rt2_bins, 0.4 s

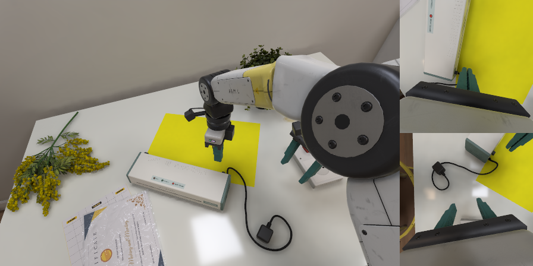R 578 18 126, -5 24 -97, 97 25 2, 59. L 710 203 84, -12 7 -99, 83 -54 -13, 2. Camera 343 293 678, 63 -7 -77, -24 -96 -10

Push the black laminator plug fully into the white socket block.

0 98 160 119 111 123 159 111 122 131 127 134 135 128 255
